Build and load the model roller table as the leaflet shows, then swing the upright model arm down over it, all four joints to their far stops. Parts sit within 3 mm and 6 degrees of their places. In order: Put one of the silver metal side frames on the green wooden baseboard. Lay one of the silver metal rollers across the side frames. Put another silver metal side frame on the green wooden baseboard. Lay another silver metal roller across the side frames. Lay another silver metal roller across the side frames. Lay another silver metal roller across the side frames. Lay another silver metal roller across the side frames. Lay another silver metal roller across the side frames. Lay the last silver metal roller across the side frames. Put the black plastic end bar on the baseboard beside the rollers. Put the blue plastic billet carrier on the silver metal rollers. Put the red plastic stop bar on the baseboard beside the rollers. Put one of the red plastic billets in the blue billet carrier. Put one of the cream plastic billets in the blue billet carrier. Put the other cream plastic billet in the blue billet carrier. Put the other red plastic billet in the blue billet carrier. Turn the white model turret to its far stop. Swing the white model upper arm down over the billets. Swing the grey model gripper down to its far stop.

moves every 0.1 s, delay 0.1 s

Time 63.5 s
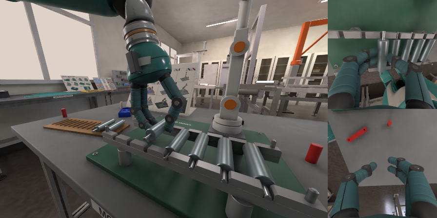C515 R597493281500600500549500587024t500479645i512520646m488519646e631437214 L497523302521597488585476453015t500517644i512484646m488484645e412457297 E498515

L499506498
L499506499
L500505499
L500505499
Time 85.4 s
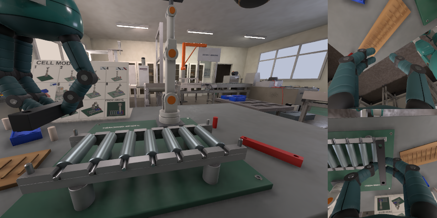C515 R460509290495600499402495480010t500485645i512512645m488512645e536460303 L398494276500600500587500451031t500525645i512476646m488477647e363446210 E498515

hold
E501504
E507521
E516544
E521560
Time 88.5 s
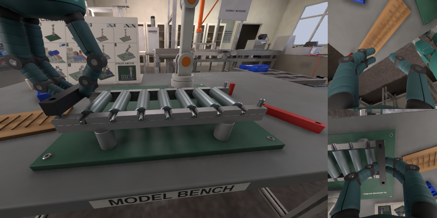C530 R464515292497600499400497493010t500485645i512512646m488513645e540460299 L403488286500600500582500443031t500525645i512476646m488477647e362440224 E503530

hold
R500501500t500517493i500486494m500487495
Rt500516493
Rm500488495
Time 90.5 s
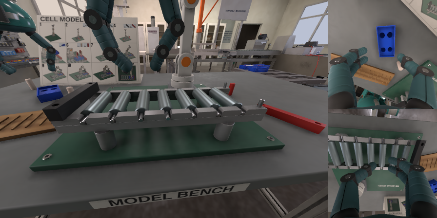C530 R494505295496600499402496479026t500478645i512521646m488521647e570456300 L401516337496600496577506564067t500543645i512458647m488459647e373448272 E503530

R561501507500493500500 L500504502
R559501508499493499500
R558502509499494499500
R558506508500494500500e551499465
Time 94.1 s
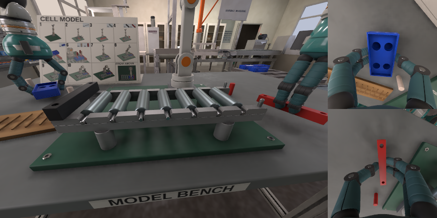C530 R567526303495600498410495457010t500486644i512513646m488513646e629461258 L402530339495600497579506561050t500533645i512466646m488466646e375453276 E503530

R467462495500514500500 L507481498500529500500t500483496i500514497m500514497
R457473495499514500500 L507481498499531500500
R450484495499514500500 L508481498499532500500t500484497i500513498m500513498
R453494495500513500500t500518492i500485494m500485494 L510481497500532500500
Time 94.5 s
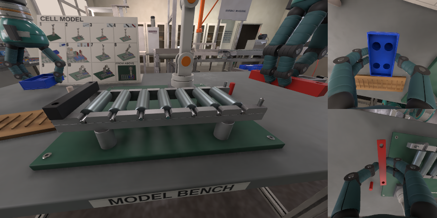C530 R551512301495600499403495476010t500486644i512513646m488513646e623458267 L405522339494600499597506522050t500534645i512466646m488466646e374451275 E503530

R461499495500511500500 L511482497500532500500
R472501497500508501500 L513484496500532500500t500484496
R482500499500504501500 L515486496500531499500e501493499
R492500499500502500500 L517489495500531499500e501493499
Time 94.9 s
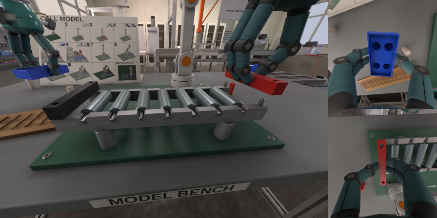C530 R536511299495600500401495490010t500486644i512513646m488513646e612461280 L410515337494600502596506474051t500534645i512466647m488466647e374449273 E503530

L519492495500532500500t500485497i500512498m500512498
R500501500t500517492i500486494m500486494 L520496494500532500500
L521497495500531500500
L520499495499531500500
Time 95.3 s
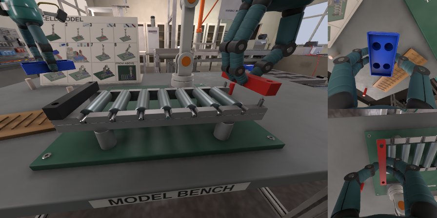C530 R535511299495600500401495491010t500486644i512513646m488513646e610461281 L418512335496600504574506433051t500534645i512466647m488466647e375447274 E503530

L520500494499532500500
L520500494500531500500
L519500495500529500500
L516500496500525499500e504497504
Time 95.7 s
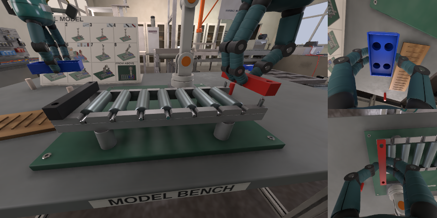C530 R535512299495600500401495491010t500486644i512513646m488513646e610461281 L427512333498600505535506407051t500534645i512466647m488466647e376448276 E503530

L513500497500519499500e503497503
L508499498500512500500
L504500499500507500500
hold
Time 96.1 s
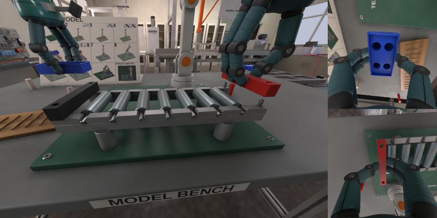C530 R535512299495600500401495491010t500486644i512513646m488513646e610461281 L432512331499600506511506401051t500534645i512466647m488466647e377448277 E503530

hold
hold
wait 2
R500501499500500501500
R501503499499499502500
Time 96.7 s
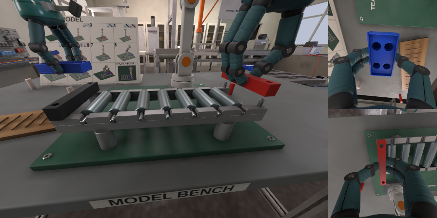C530 R535512299495600500401495491010t500486644i512513646m488513646e610461281 L432512331500600506510506401051t500534645i512466647m488466647e377448277 E503530

R501505498499499503500
R500506499
R499506499
R499506500
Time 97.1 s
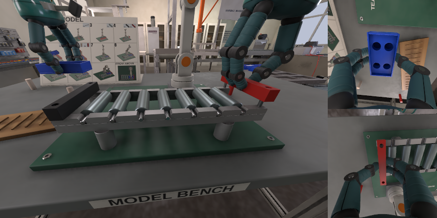C530 R535514298492600499401492490010t500486644i512513646m488513646e612462280 L432512331500600506510506401051t500534645i512466647m488466647e377448277 E503530

R500506500
R501505499
R500505499
hold
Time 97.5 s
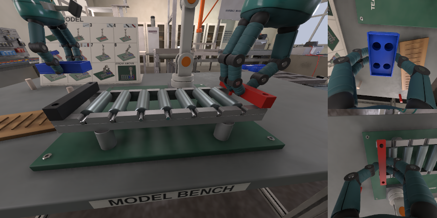C530 R535516298492600499401492490010t500486644i512513646m488513646e612464280 L432512331500600506510506401051t500534645i512466647m488466647e377448277 E503530

hold
hold
R500501500t500512495i500490496m500490496 L512499498
Rt500503499i500497499m500497499 L527499496
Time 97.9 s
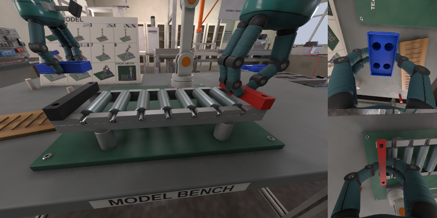C530 R535517298492600499401492490010t500486644i512513646m488513646e612464280 L432512331500600506510506401051t500534645i512466647m488466647e377448277 E503530

R501500500t500499500i500501500m500501500 L544499493
R501499500t500498500i500502500m500502500 L556499490
R501494500t500497500i500503500m500503500 L562500487e536502533
R502487500t500496500i500505500m500505500 L563500485499501500500e540499532
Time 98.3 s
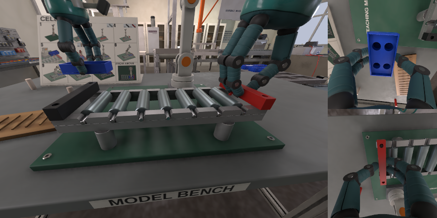C530 R535516298492600499401492490015t500484645i512516647m488515646e612464280 L453511327500600506510506401051t500534645i512466647m488466647e385449286 E503530

R506479498t500495500i500505500m500505500e505485495 L563499482
R512472494 L562499480
R518461492500500499500 L561497478
R523455490500500498500t500499501 L560498476
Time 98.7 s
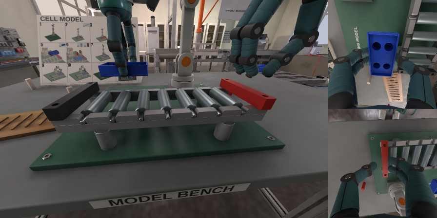C530 R538506297492600499401492490025t500479645i512520647m488520646e614458277 L480511319499600505509505401051t500534645i512466647m488466647e404449300 E503530

R530454487500500498500 L560498473
R538459485500500498500 L558498471e556496512
R546472484500500498500 L554499471
R551484482500500498500 L549499472
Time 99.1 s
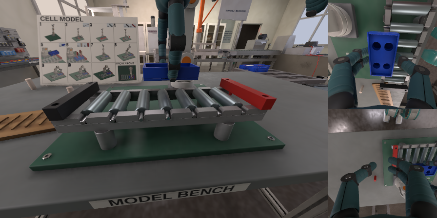C530 R556487290495600500401495490026t500478646i512521647m488521647e625446260 L508510306499600505509505401051t500534645i512466647m488466647e434448307 E503530

R553493480499500498500 L538499476499501499500
R553497478499500498500 L526499483
R553500478500500498500 L513500491
R552501479501500498500
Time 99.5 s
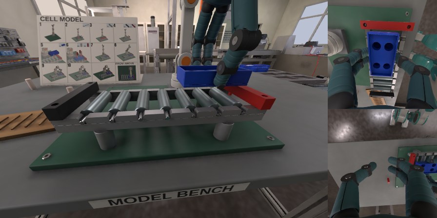C530 R576485282497600499401497490026t500478646i512521647m488521647e632441238 L520510298500600504508504400051t500534645i512466647m488466647e445448308 E503530

R549503480500500498500e495481434
R545505483500500498500
R535506487500500498500
R525506491
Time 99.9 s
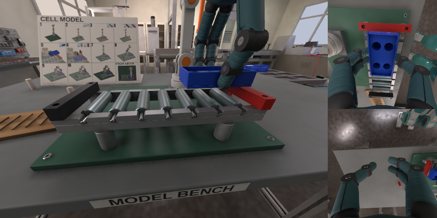C530 R596486274499600500400499490026t500478646i512521647m488521646e631433209 L520510298500600504508504400051t500534645i512466647m488466647e446448307 E503530

R513504496
hold
R500500500
hold
hold
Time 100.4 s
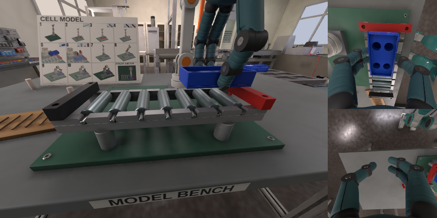C530 R601488272500600500400500490026t500478646i512521647m488521647e629431203 L520510298500600504508504400051t500534645i512466647m488466647e446448307 E503530

L499500500501500500500
L498502499502499501500
L497504499502499501500
L498505499502500500500
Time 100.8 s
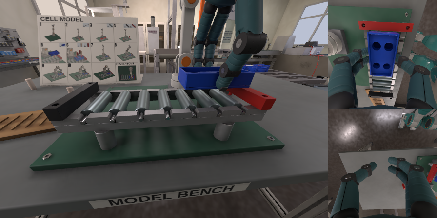C530 R601488272500600500400500490026t500478646i512521647m488521647e629431203 L519511298499600506509506401051t500534645i512466647m488466647e446448307 E503530

L499505500
L500504500500500500500
L501504499
L501505499
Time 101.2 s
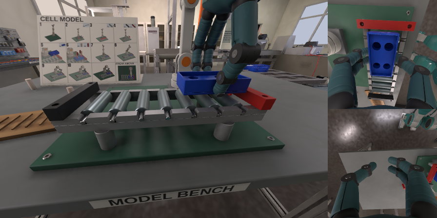C530 R601488272500600500400500490026t500478646i512521647m488521646e629431203 L519513298499600507509507401051t500534645i512466647m488466647e446449308 E503530

L501505500
L501505500
L501504500
hold
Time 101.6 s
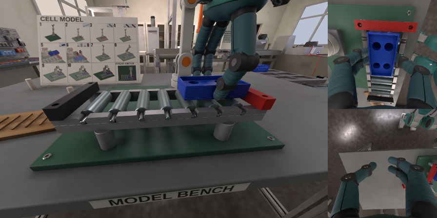C530 R601488272500600500400500490026t500478646i512521647m488521646e629431203 L519515298499600507509507401051t500534645i512466647m488466647e447450308 E503530

hold
L500500500t500486497i500511498m500511498
L500501500t500493499i500505500m500505500
Lt500501500i500499500m500499500
L500500500t500502500i500498500m500498500
L500498500t500503500i500498500m500498500
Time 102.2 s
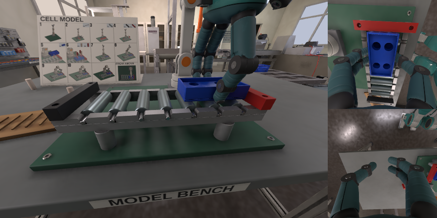C530 R601488272500600500400500490026t500478646i512521647m488521646e629431203 L520516298500600507509507401052t500534646i512465647m488465647e447450308 E503530

L500493500t500504500i500497500m500497500
L499486500t500507500i500494500m500494500
L494479500500498500500i500495500
L487475500500495500500t500495500i500505500m500505500
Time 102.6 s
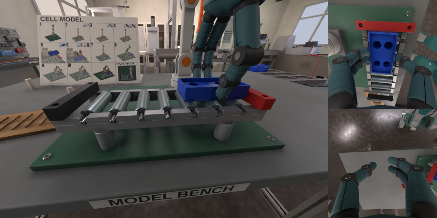C530 R601488272500600500400500490026t500478646i512521647m488521646e629431203 L519513298500600507509507401060t500539646i512462647m488462647e446449308 E503530

L476477499500493500500t500488500i500512500m500512500
L464483498500492500500e466485496
L449490497500491500500t500488500i500512500m500512500
L439496497499490500500t500494500i500505500m500505500
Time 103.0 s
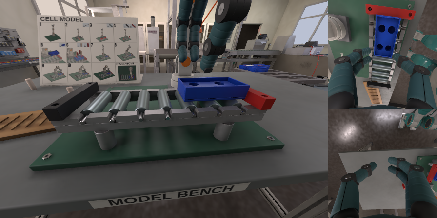C530 R601488272500600500400500490026t500478646i512521647m488521646e629431203 L509503297499600507518507402046t500532646i512468647m488468647e436442306 E503530

L436499497499489501500t500491498i500507498m500507498
L436499496499489501500t500497500i500504500m500504500
L435500496500489500500t500496500i500505500m500505500e434498469
L434500497500489500500i500504501m500504501e435496460
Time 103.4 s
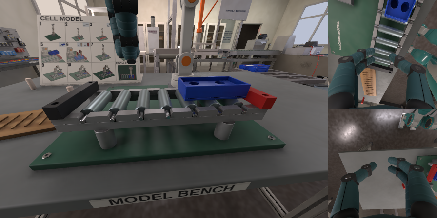C530 R601487272500600500400500490026t500478646i512521647m488521647e629431203 L482501296498600506533507406030t500523645i512476646m488476646e409441300 E503530

L435500496499489501500t500490497i500507498m500507498e440497454
L437501495499488501500t500499500i500501500m500501500
L437500496500488501500
L436499497500489500500i500498501m500498501
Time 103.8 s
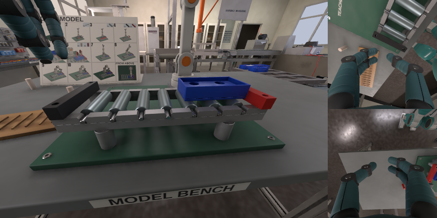C530 R601487272500600500400500490026t500478646i512521647m488521646e629431203 L454502294498600506549506413018t500517644i512482646m488482646e382441280 E503530

L435500497499489500500
L436501498499489501500
L436501499500489501500
L436501500500489501500
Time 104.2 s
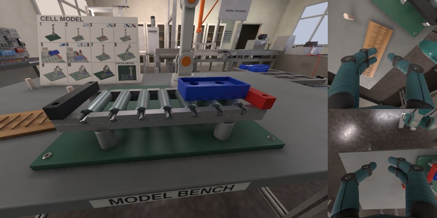C530 R601487272500600500400500490026t500478646i512521647m488521646e629431203 L426502293497600505563505422024t500521645i512480647m488480647e365440251 E503530

L435501499500489501500e495496447
L435501497500489501500e499498453
L436502496500488500500e502498460
L438505495500488500500e503499468
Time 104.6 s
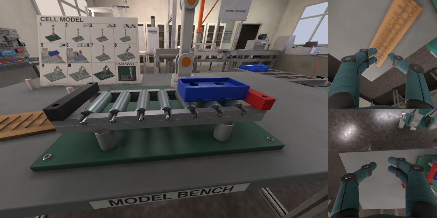C530 R601488272500600500400500490026t500478646i512521647m488521646e629431203 L398503293496600504575506434024t500521645i512480647m488480647e362438226 E503530

L438509496500489501500
L439515498500489501500
L442520498500489501500
L448523498500490501500
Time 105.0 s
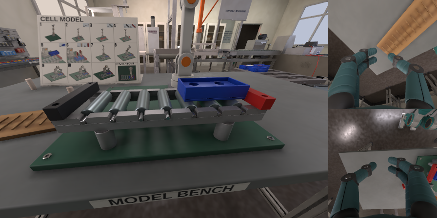C530 R601488272500600500400500490026t500478646i512521647m488521646e629431203 L371507291496600503585505447024t500521645i512480647m488480647e364437216 E503530

L458522498500492501500e498503504
L469519499500494501500
L483511500500496501500
hold
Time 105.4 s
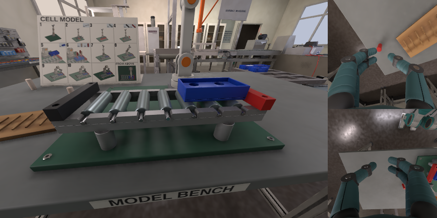C530 R601488272500600500400500490026t500478646i512521647m488521647e629431203 L352516291495600502591505458024t500521645i512480647m488480647e363438218 E503530

L500500500
hold
hold
L500513502
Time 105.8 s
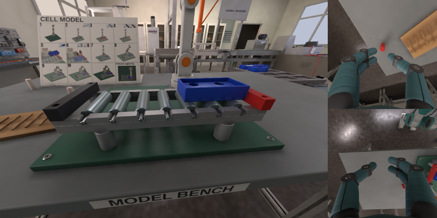C530 R601488272500600500400500490026t500478646i512521647m488521647e629431203 L351517291495600502591506460024t500521645i512480647m488480647e363438218 E503530

L499525503
R500500500 L499527502
L499522501t500496500i500504500m500504500
L499513500i500505500m500505500
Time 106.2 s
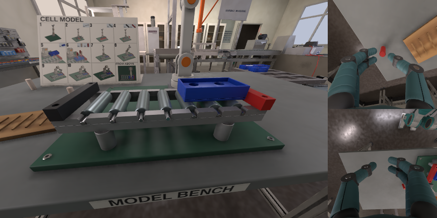C530 R601488272500600500400500490026t500478646i512521647m488521647e629431203 L351525291495600502591505460024t500521645i512480647m488480647e363438222 E503530

L500505500t500495500i500505500m500505500
L500502500t500496500i500505500m500505500
Lt500496500i500505500m500505500
L500501500t500496500i500505500m500505500
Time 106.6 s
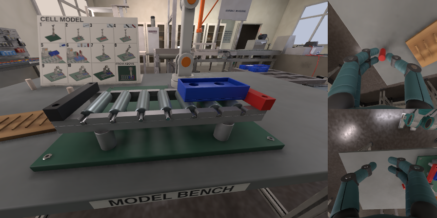C530 R601488272500600500400500490026t500478646i512521647m488521646e629431203 L350529291495600502591506460014t500516645i512485647m488485647e363439223 E503530

Lt500497499i500503499m500503499
Lt500488495i500509496m500510496
L501499500t500483492i500512494m500513494
L503492500t500485493i500511495m500512495
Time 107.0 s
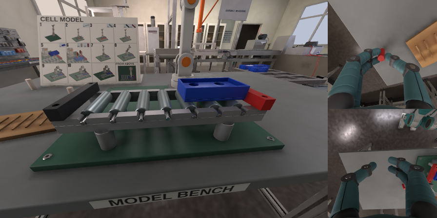C530 R601488272500600500400500490026t500478646i512521647m488521646e629431203 L350529291495600502591506460007t500513645i512489646m488488646e363439223 E503530

L506483500i500510496m500513495
L512471501500500501500t500488495i500509497m500512496e501501488
L520461502500500502500i500508497m500511495
L527453502500500502500t500487494i500509497m500512495
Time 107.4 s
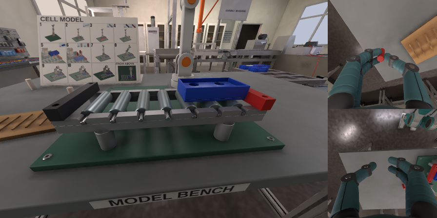C530 R601488272500600500400500490026t500478646i512521647m488521646e629431203 L354520292494600502591507460004t500511644i512491646m488489646e363438219 E503530

L532451501500500502500t500486493i500509496
L540456502499500502500t500485493i500510496m500513494
L549466504499500502500
L556480505499500502500t500486493e497502519
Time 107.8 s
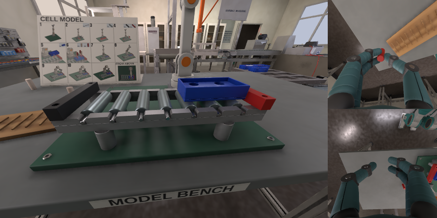C530 R601488272500600500400500490026t500478646i512521647m488521646e629431203 L367502292490600502591510460004t500511644i512491646m488489646e364437217 E503530

L560491504e496505527
R500500500 L563497504499500501500
L564499504499500502500
L564500504499500502500
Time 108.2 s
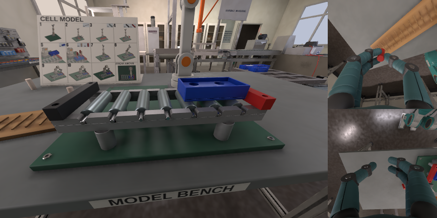C530 R601488272500600500400500490026t500478646i512521647m488521647e629431203 L393496294487599502591512460004t500511644i512491646m488489646e363438228 E503530

L562499504500500501500
L562499504500500501500
L562500503500500502500t500488495i500508497m500511496e524505570
L562501503t500491497i500505498m500508497e534502569
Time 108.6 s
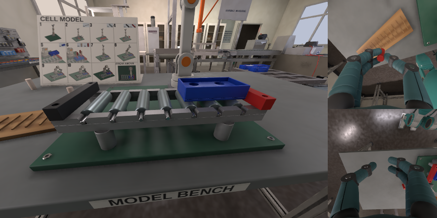C530 R601488272500600500400500490026t500478646i512521647m488521646e629431203 L420495295484599502590515459004t500511644i512491646m488490646e366440254 E503530

L562500503499499502500e542501567
L562501504499499502500t500491496e551503564
L562501505500500502500t500492496e556501556
L562500505500500501500i500505498m500507497e562499547
